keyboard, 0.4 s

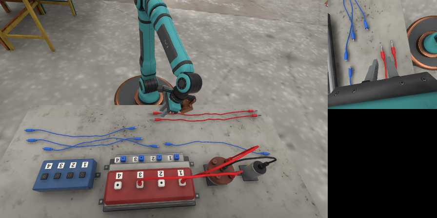R 43 641 448, -42 91 -4, -11 -1 99, 24. Base. Camera 720, 6 81 59, 100 -8 0

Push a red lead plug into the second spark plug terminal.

> a9 f28 w1 e1
